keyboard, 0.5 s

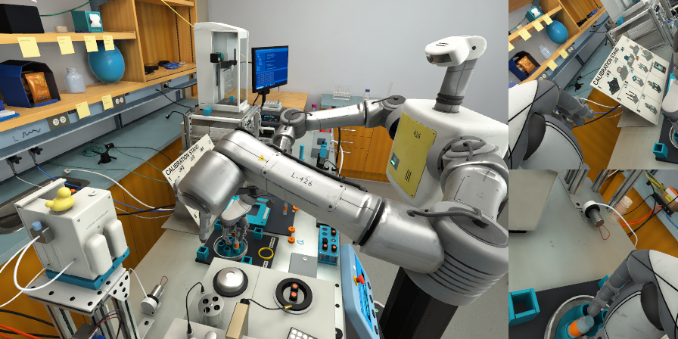R -47 657 731, 6 100 2, -90 6 -44, 14, tips 15 29 134, 17 72 136, 7 46 75, -11 43 67. L -117 380 503, -12 96 24, 44 26 -86, 104, tips 9 10 133, 25 -112 135, 6 -113 135, -11 -113 131. Base. Camera 731, 1 46 89, 100 -3 0

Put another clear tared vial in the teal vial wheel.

R> d5 r31 w10 e3 middle 0 0 2 ring 0 1 2
